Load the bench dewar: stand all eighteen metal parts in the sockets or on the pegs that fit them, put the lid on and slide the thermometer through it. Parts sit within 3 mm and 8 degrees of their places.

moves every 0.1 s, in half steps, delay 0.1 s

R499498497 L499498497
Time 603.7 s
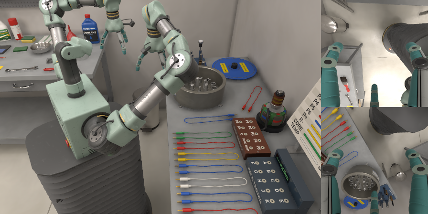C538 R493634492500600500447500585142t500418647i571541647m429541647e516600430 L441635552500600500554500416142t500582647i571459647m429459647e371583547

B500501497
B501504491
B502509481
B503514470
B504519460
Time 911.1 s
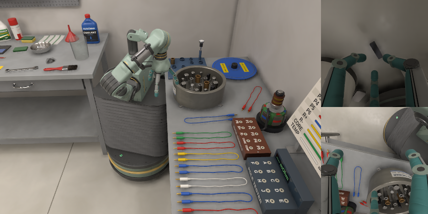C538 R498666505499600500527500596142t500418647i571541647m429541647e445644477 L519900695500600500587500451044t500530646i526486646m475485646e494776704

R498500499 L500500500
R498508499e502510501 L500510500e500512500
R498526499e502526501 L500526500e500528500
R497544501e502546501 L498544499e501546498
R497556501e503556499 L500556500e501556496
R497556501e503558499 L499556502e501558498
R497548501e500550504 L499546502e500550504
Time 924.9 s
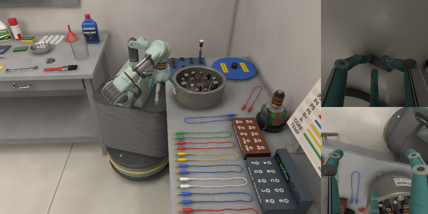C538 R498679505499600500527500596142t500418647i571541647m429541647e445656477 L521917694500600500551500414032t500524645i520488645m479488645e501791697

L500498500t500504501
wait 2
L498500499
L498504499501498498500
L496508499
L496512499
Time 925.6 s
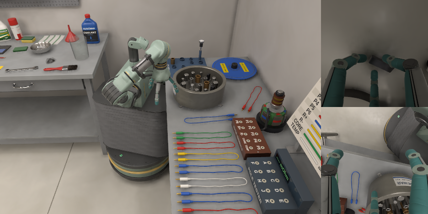C538 R498679505499600500527500596142t500418647i571541647m429541647e445656477 L521917694500600500550500413041t500528646i524486646m476486646e501791696

L496514499498498499500
L498514499
L499512502
L498510499500500500500e503512480
L499508502
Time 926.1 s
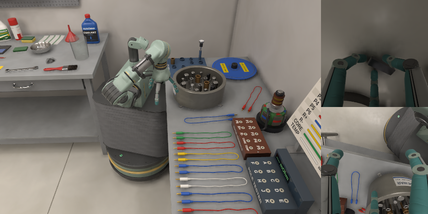C538 R498679505499600500527500596142t500418647i571541647m429541647e445656477 L521920694500600500551500414041t500528646i524486646m476486646e500794691

hold
L500502500
hold
Li501499501m500500501
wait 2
Lt500492501i494503501m506504501
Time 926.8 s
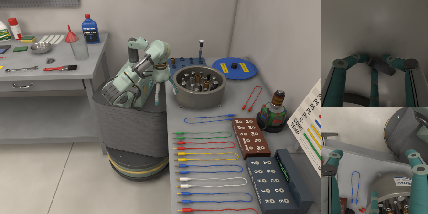C538 R498679505500600500527500596142t500418647i571541647m429541647e445656478 L520921694500600500551500414041t500529646i524486646m475486646e500795690

Lt500499500i498501500m502501500
Lt500493498i492505497m509505497
Lt500488495i485508493m516509493
Lt500487495i486508494m517509493
Lt500492497m510506496
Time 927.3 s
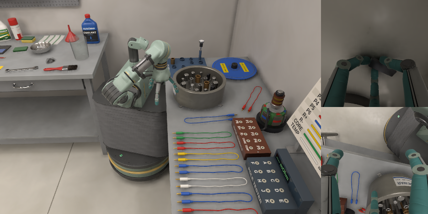C538 R498679505499600500527500596142t500418647i571541647m429541647e445656478 L520922694500600500551500414021t500519644i515492643m484491643e500795690

Lt500496499i496502499m506504498
Lt500497500i498501500m503503500
Lt500497499i497501499m504504498
Lt500496498i495502498m505505497
Lt500494498i493504497m507506496
L500498500
L500496500i494503497
L500492500
L500488500t500495498i496502498m505505497
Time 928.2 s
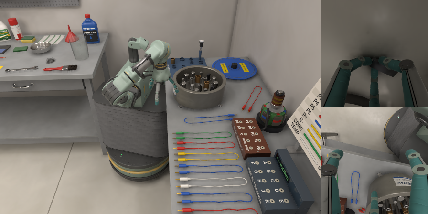C538 R498679505499600500527500596142t500418647i571541647m429541647e445656478 L520922694500600500551500414019t500519645i513493644m485491644e500795690

L502482501t500497498i499501499m503504498
L500478500
L500474500
L499474497t500495499i498501500m504505498
L500474500
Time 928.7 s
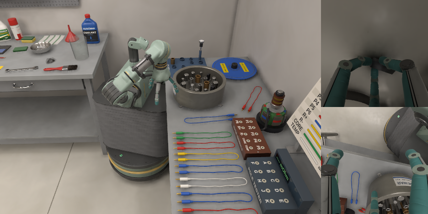C538 R498679505499600500527500596142t500418647i571541647m429541647e445656478 L520919694500600500551500414019t500520645i513493643m485491644e502792695

L500474500i497501500m505506498
L500478500t500493497i497502499m507506496
L500482500t500492496i496503498m508507495
Li495503498m509508495
hold
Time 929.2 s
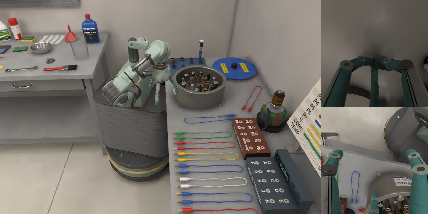C538 R498679505499600500527500596142t500418647i571541647m429541647e445656478 L521915694500600500551500414018t500519645i512493643m485492645e502788701

Li496502498
hold
hold
hold
hold
hold
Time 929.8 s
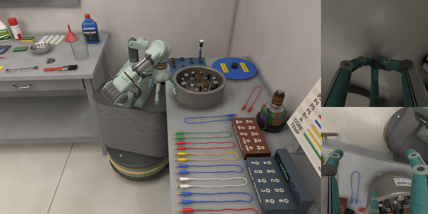C538 R498679505499600500527500596142t500418647i571541647m429541647e445656478 L520914694500600500551500414018t500519645i512494643m485492645e502788701

hold
hold
Lt500492496m508509494
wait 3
Li497502499
hold
hold
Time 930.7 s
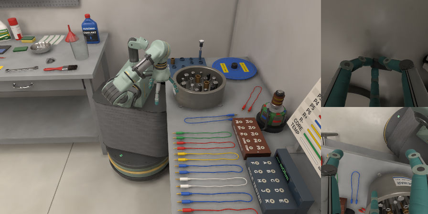C538 R498679505499600500527500596142t500418647i571541647m429541647e445656478 L521914694500600500551500414018t500519645i512494643m484492645e502788701

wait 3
L497498497
L495502492t499491496i498502499
L492506488
L492512486
L492516486
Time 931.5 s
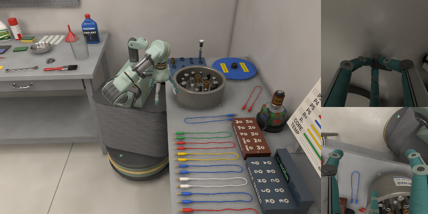C538 R498679505499600500527500596142t500418647i571541647m429541647e445656478 L520915693500600500551500414018t500519645i512494644m484492644e501789701

L494518487
L496518492
L499518497
L498516499
L500514500t500493497i499501499m506507496
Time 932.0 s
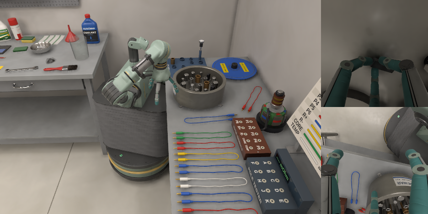C538 R498679505499600500527500596142t500418647i571541647m429541647e445656478 L519919691500600500551500414018t500519645i512494644m485492644e501792696

Lt500498499i499500500m502503499
Lt500501500i501499500m499500500
Lt500502500i502499500m498499500
Lt500503500i503498500m497499500
Lt500504500i504498500m497498500
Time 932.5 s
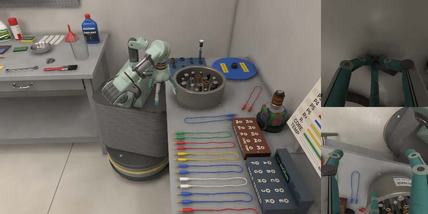C538 R498679505499600500527500596142t500418647i571541647m429541647e445656478 L519921691500600500551500414021t500521645i513493644m483491645e501794692

Lt500508501i510494502m492495501
Lt500507501i511493502
Li509494502m494496501
Lt500502500m497498501
hold
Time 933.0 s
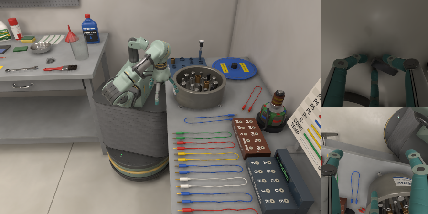C538 R498679505499600500527500596142t500418647i571541647m429541647e445656478 L519921691500600500551500414041t500529646i524486646m475486646e501794692

Lt500501500
Lm499499500
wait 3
L501498503
L503498503
L505500504
L505500504
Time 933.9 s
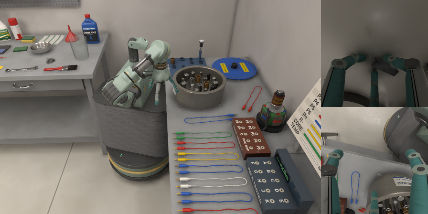C538 R498679505499600500527500596142t500418647i571541647m429541647e445656478 L519921691500600500551500414046t500531646i526485646m473484646e501794692

L505502504
L503502503
hold
hold
Li501499501
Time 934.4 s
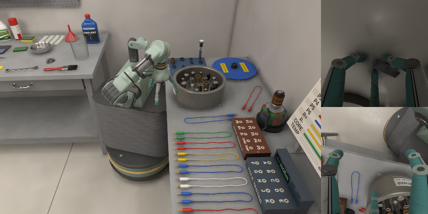C538 R498679505499600500527500596142t500418647i571541647m429541647e445656478 L520921692500600500551500414046t500531646i526485646m472485646e501795691

hold
Li502499501m501499501
hold
Li503498501m502499501
Lt500493500i494503500m507503500
Lt500489500i490505500m511505500
Lt500489500i490506500m511505500
Lt500496501i495502500m512505500
Lt500502500i497502500m507502499
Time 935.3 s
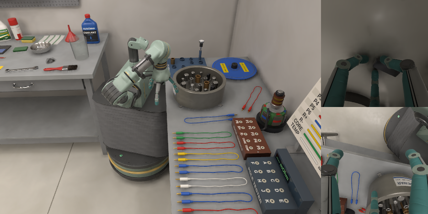C538 R498679505499600500527500596142t500418647i571541647m429541647e445656478 L519921692499600500551501414032t500521646i518489647m474487647e501795691

Li498501500m508503499
Lm509503499
Lm508503499
L507504498500500496500
Lm509503498
hold
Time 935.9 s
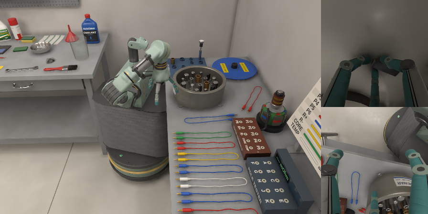C538 R498679505499600500527500596142t500418647i571541647m429541647e445656478 L519921692498600500551501414030t500523646i515491647m475488648e501794691

hold
Lm508503499
hold
Lm504501499
Lt500497499i495503498m509503497
Lt500493497i491505495m514506494
Lt500489496i487508493m519509492
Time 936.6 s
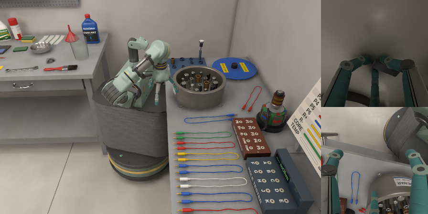C538 R498679505499600500527500596142t500418647i571541647m429541647e445656478 L519921692498600500551501414027t500521646i513493646m475487647e501795691

Lt500492497
Lt500493497m509507496
L498498499t500497499i499501500m504505499
hold
Lt500496499i498501499m505506498
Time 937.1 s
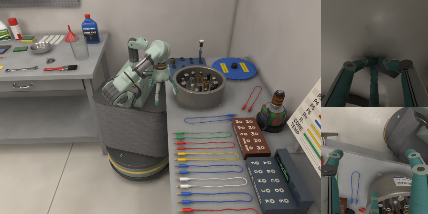C538 R498679505499600500527500596142t500418647i571541647m429541647e445656478 L520921692500600500551500414014t500518645i507496643m485490645e501795690

Lt500494498i496502498m506507497
Lt500493497i495503497m507508496
Li494503497m508508495
Li495503497
L498498499m507508495
L498496499t500493497
L499492497
L501486498t500496498i499501499m503507498
L503482499
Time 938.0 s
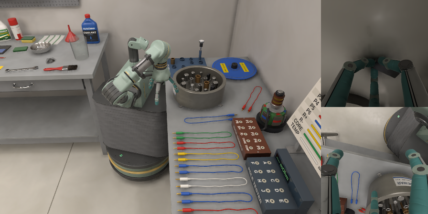C538 R498679505499600500527500596142t500418647i571541647m429541647e445656478 L520921692500600500551500414013t500518645i507496643m485491645e501795691

L502480501
L500480500i499501500
L500478500
L499476502t500493497i498502499m506507496
L499476502t500492497i497502498m508508495
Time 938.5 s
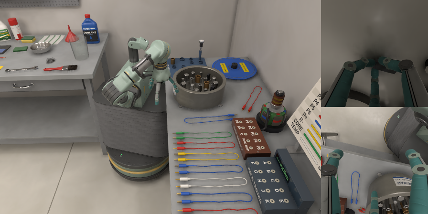C538 R498679505499600500527500596142t500418647i571541647m429541647e445656478 L520918692500600500551500414014t500519645i506497643m483492645e502791696

L499478502i496502498
L500484500i497502498
L500488500t500492496m509509494
Li498502499
hold
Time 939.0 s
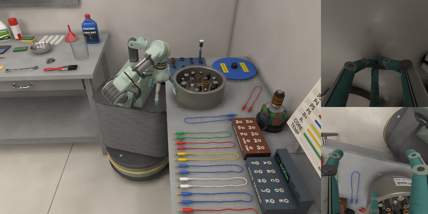C538 R498679505499600500527500596142t500418647i571541647m429541647e445656478 L520915692500600500551500414013t500518645i505498642m483492645e502789700

hold
L500500500
L500504500
L500510500
L498514499
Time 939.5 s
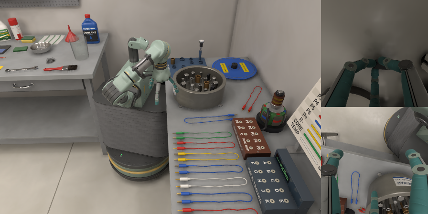C538 R498679505499600500527500596142t500418647i571541647m429541647e445656478 L520915692500600500551500414013t500518645i505498642m483492645e502789700

L498518499
L500520500i499501499m508510495e511518466
L500520500
L501518498
L502512501
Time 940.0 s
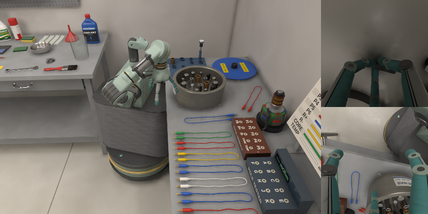C538 R498679505499600500527500596142t500418647i571541647m429541647e445656478 L520918692500600500551500414013t500518645i506497642m483492645e503792695

L501508498t500494497m506507496
L500504500t500498499i499500500m502503499
Lt500501500i501499500m499500500
Lt500502500i502499500m498499500
Lt500503500i504498500m497499500
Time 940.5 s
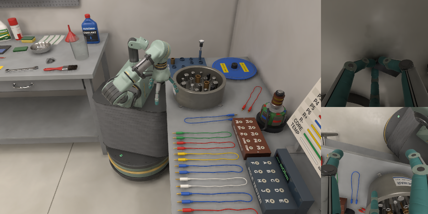C538 R498679505499600500527500596142t500418647i571541647m429541647e445656478 L520921692500600500551500414014t500519645i506498642m483491646e503794691

Lt500504500i505498501m497498500
Lt500511501i517490503m491494501
Lt500509501i517490504m493495501
Li514491503m495496501
Lm498498500
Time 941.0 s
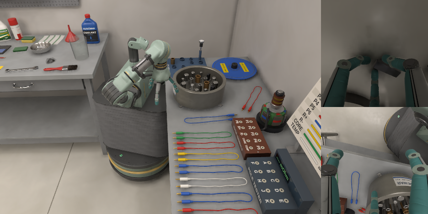C538 R498679505499600500527500596142t500418647i571541647m429541647e445656478 L520921692500600500551500414033t500528646i517492644m476487646e503794691

Lt500501500
Li502498500m499499500
hold
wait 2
L500492500
L500484500
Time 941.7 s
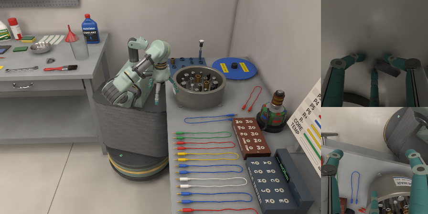C538 R498679505499600500527500596142t500418647i571541647m429541647e445656478 L520921692500600500551500414048t500532646i528484646m473484647e503794691

L498476499500496500500
L497470497500490500500t500501500
L495472492500476500500t500497500i496503499m505503499
L492478486500464500500t500498500i498501500m501501500
L489486483500456500500t500497499i496503499m505503498
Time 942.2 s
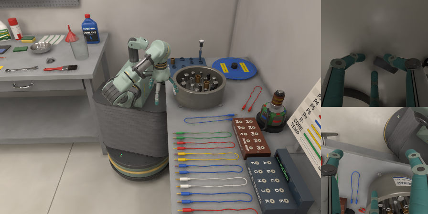C538 R498679505499600500527500596142t500418647i571541647m429541647e445656478 L519917691500600500555500416046t500531646i527484646m473485646e503790697

L489492483500452500500t500500501i500500501m499499501
L487496484500452500500t500501501m499499501
L488500485500452500500
L487506484500454500500
L490514488500460500500
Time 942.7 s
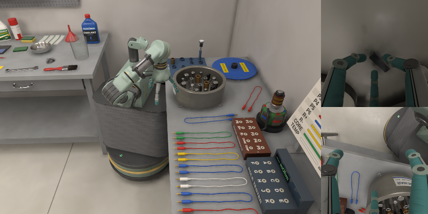C538 R498679505499600500527500596142t500418647i571541647m429541647e445656478 L517916689500600500576500435043t500530647i525486647m475485647e499790700

L491522490500472500500
L496524494
L498522499
L503516499
hold
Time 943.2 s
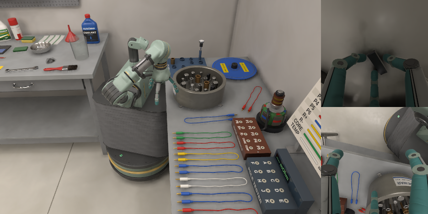C538 R498679505499600500527500596142t500418647i571541647m429541647e445656478 L516920686500600500589500454044t500530647i526485647m475485647e496794695

hold
hold
hold
L498500499t500499500i499500500m501501500
L498502499t500494499i493504498m507504498
L498504499t500487495i484509493m516509493
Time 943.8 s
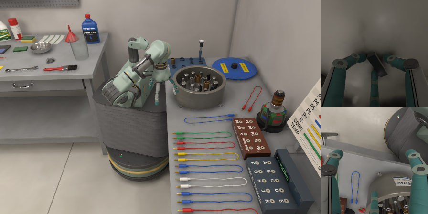C538 R498679505499600500527500596142t500418647i571541647m429541647e445656478 L516921686500600500588500453043t500530647i525486647m475485647e497795693

Lt500479491i475514486m526515486
L500504500t500479490i475514485m525515485
L500504500t500480491i485512491m515513491
Lt500479490i493513495m507513495
Lt500481491i494513495
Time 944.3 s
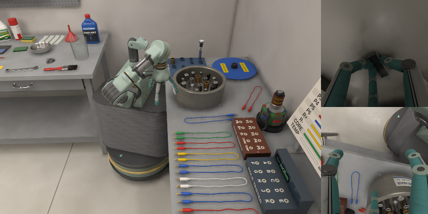C538 R498679505499600500527500596142t500418647i571541647m429541647e445656478 L516922686500600500588500453013t500521644i506491639m494491640e497796691

Lt500480491i494515494m506515493
hold
Li495516494m506516493
hold
L499504502500498500500
Lt500479490i497516494m504516494
hold
Lt500480491i489512491m512512490
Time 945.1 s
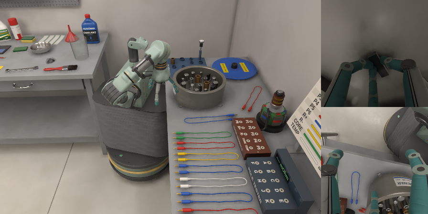C538 R498679505500600500527500596142t500418647i571541647m429541647e445656478 L516922686500600500589499453013t500521644i506491640m494491641e497796691

Lt500482492i491510493m510511492
L497506501498500495500t500486494i495509495m506509495
L497506501495500490500t500489496i498507498m503508497
L497508503493500485500t500491497i500506499m501506499
L497506503492500482500t500492498i501505500m500506500
Lt500493498i502505500m499505500
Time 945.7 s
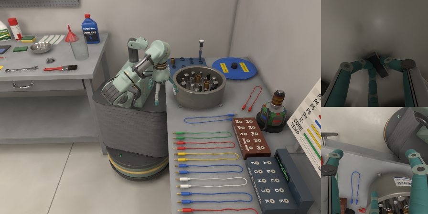C538 R498679505500600500527500596142t500418647i571541647m429541647e445656478 L516922686505600497588494453014t500521644i506490641m494490641e495796692

L497504501496498492500t500494498i502505500m498505499
Lt500494498i503505500m498505500
Lm497504500
Li503504501m497504501
hold
Lt500492497i500506499m500506499
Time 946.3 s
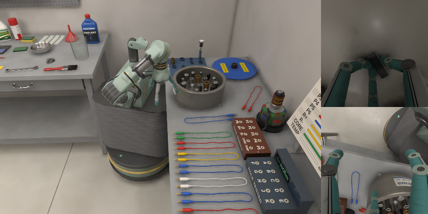C538 R498679505500600500527500596142t500418647i571541647m429541647e445656478 L516922686511599494588487454015t500521644i507490641m493490641e492796693

L497500501t500491497i499507499m501507499
L498498499
L498494499
L498490499
L498484499
L500480500t500487495i496507497m504507497
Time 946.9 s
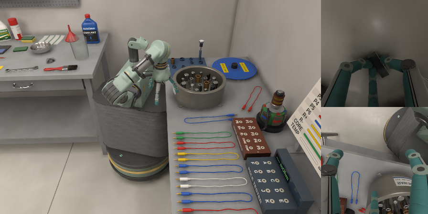C538 R498679505499600500527500596142t500418647i571541647m429541647e445656478 L516922686511599494588488454015t500522645i507491642m493491642e491796694

L500476500
L502472501
L497472501
L500472500
L499476502e497484525
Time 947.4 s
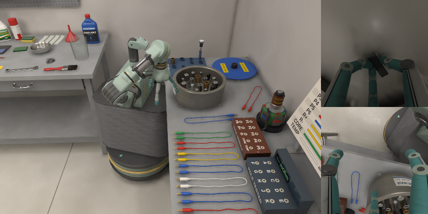C538 R498679505499600500527500596142t500418647i571541647m429541647e445656478 L516917686511599494588488454015t500521645i507490642m493490642e488793699

L503480499
L500486500
L500490500
hold
hold
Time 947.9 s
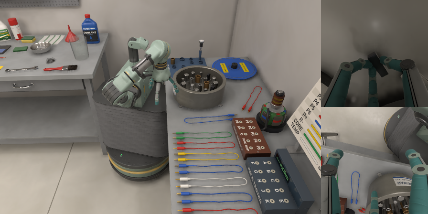C538 R498679505499600500527500596142t500418647i571541647m429541647e445656477 L516914686511599495588488454015t500521645i507490642m493490642e487791703

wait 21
L504494501
L509488503
L516480508
L524474511
L531466514
L539458515
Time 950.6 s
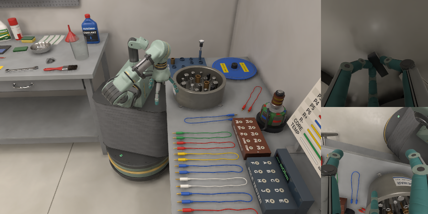C538 R498679505499600500527500596142t500418647i571541647m429541647e445656477 L518912687511599494588488454015t500521645i507490642m493490642e488789705

L546446519
L549434522
L553422524
L555412525
L553398530501500503500
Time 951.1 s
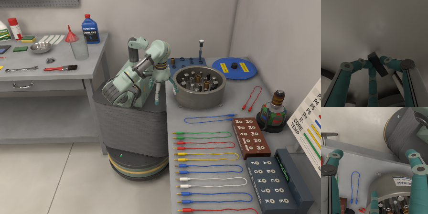C538 R498679505499600500527500596142t500418647i571541647m429541647e445656477 L526902691511599495588488454015t500521645i507490642m493490642e493782712

L547386534504502506500
L542378537507502509500
L536374537508502512500
L531374537508502514500
L529372536508502514500
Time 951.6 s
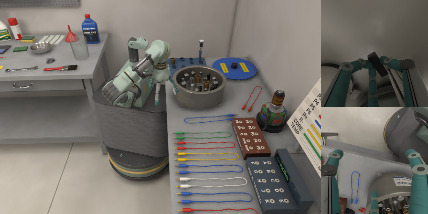C538 R498679505499600500527500596142t500418647i571541647m429541647e445656477 L535883697508600497588492453014t500521645i507490642m493490642e500765724

L527370536508502514500
L528366534508500512500
L527366536510500512500
L527368536510500512500
L525370535508502512500
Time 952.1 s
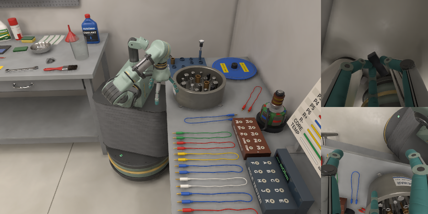C538 R498679505499600500527500596142t500418647i571541647m429541647e445656477 L541858704499600503588502452014t500521645i507490642m493490642e505745732

L522370534508502512500
L518368532505504508500
L516366532
L516366532502504501500
L515366529501504498500
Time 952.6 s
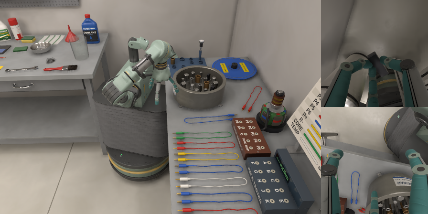C538 R498678505499600500527500596142t500418647i571541647m429541647e445656477 L546830712492599509587511451014t500521645i507490642m493490642e506726736

L516366525501506496500
L514366524500506496500e469404503
L516366527500506494500
L515366529500506494500
L514366531500506494500
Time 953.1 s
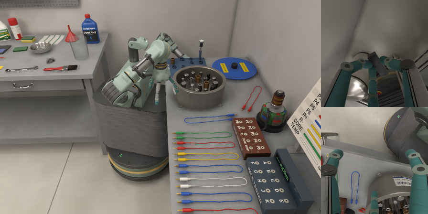C538 R498679505499600500527500596142t500418647i571541647m429541647e445656478 L549804718495599510585510448014t500521645i507490642m493490642e501705738

L514366526500506496500
L511366521500506496500
L511366517500506496500
L506364513501506492500
L503364510502506490500e451434484
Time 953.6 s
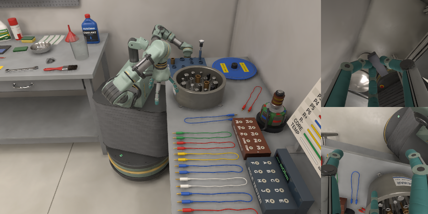C538 R498678505499600500527500596142t500418647i571541647m429541647e445656478 L552778723499599510583506445014t500521645i507490642m493490642e492688736

L500362506503508486500
L499362502506508485500
L497362501506510483500
L494364498506508483500
L495364496506510483500
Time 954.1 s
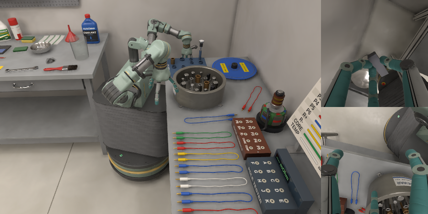C538 R498678505499600500527500596142t500418647i571541647m429541647e445656478 L553751724508599512580501441014t500521645i507490642m493490642e482675732

L493362495504508482500
L495362496504510482500
L497364497504508482500
L497370497506508483500e463464474
L497378497506508485500
